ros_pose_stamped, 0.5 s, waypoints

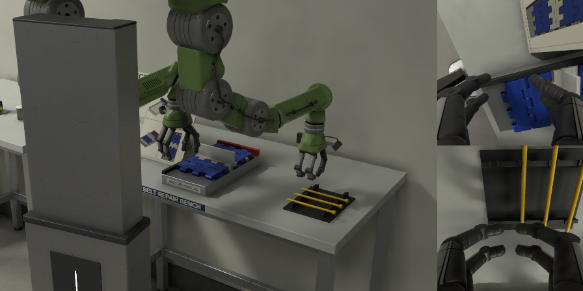R 520 -377 58, 0 1 -100, -98 20 0, 15, tips 18 -15 130, 18 15 131, -18 15 130, -18 -15 131. L 473 53 91, 0 0 -100, 88 -47 0, 60, tips 18 38 146, 18 -38 147, -18 -44 147, -18 60 147. Base. Camera -1158 -752 795, 87 35 -35, 38 -92 1
right_pose: {position: {x: 0.5203, y: -0.3771, z: 0.0584}, orientation: {x: -0.634, y: 0.773, z: 0.002, w: 0.003}}
right_gripper: {position: 0.0147}
right_thumb: {thumb_x: 0.0184, thumb_y: -0.0154, thumb_z: 0.1303}
right_index: {index_x: 0.0184, index_y: 0.0154, index_z: 0.1305}
right_middle: {middle_x: -0.0184, middle_y: 0.0152, middle_z: 0.1303}
right_ring: {ring_x: -0.0184, ring_y: -0.0153, ring_z: 0.1307}
left_pose: {position: {x: 0.4728, y: 0.0525, z: 0.0907}, orientation: {x: 0.857, y: 0.515, z: 0.002, w: 0.001}}
left_gripper: {position: 0.0597}
left_thumb: {thumb_x: 0.0180, thumb_y: 0.0376, thumb_z: 0.1464}
left_index: {index_x: 0.0184, index_y: -0.0381, index_z: 0.1465}
left_middle: {middle_x: -0.0184, middle_y: -0.0443, middle_z: 0.1467}
left_ring: {ring_x: -0.0184, ring_y: 0.0604, ring_z: 0.1471}
base: {forward: 0.0000, left: 0.0000, turn_left: 0.000}

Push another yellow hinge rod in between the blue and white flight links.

right_pose: {position: {x: 0.4749, y: -0.4742, z: 0.0575}, orientation: {x: -0.631, y: 0.776, z: 0.000, w: -0.002}}
right_gripper: {position: 0.0153}
right_thumb: {thumb_x: 0.0184, thumb_y: -0.0160, thumb_z: 0.1311}
right_index: {index_x: 0.0184, index_y: 0.0153, index_z: 0.1310}
right_middle: {middle_x: -0.0184, middle_y: 0.0155, middle_z: 0.1305}
right_ring: {ring_x: -0.0184, ring_y: -0.0156, ring_z: 0.1308}
left_pose: {position: {x: 0.4729, y: 0.0522, z: 0.0906}, orientation: {x: 0.857, y: 0.515, z: 0.003, w: 0.001}}
left_gripper: {position: 0.0593}
left_thumb: {thumb_x: 0.0185, thumb_y: 0.0380, thumb_z: 0.1467}
left_index: {index_x: 0.0184, index_y: -0.0381, index_z: 0.1472}
left_middle: {middle_x: -0.0184, middle_y: -0.0440, middle_z: 0.1467}
left_ring: {ring_x: -0.0184, ring_y: 0.0606, ring_z: 0.1470}
base: {forward: 0.0001, left: 0.0000, turn_left: 0.000}
